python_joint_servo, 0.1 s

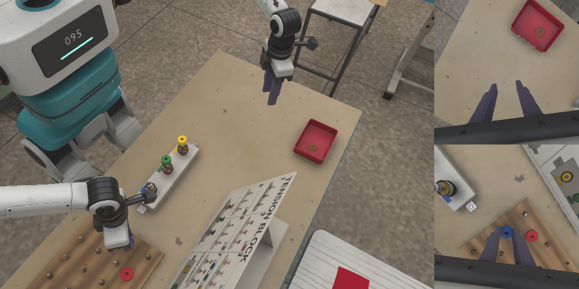R joints 105 44 -120 101 -83 69 4, 468 -237 43, 0 0 -100, 75 -66 0, 26. L joints 107 49 -111 79 103 -84 75, 534 338 130, 0 0 -100, 73 -68 0, 44. Torso joints 379. Base. Camera 801 -361 915, -30 48 -83, 82 58 3
right.servo_j([1.826, 0.777, -2.088, 1.754, -1.449, 1.212, 0.062])
right.gripper.move(0.026)
left.servo_j([1.873, 0.849, -1.941, 1.387, 1.791, -1.472, 1.315])
left.gripper.move(0.044)
torso.move(0.379)
base.move(0.000, 0.000, 0.000)

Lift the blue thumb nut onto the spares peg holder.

right.servo_j([1.814, 0.775, -2.091, 1.753, -1.459, 1.200, 0.065])
right.gripper.move(0.015)
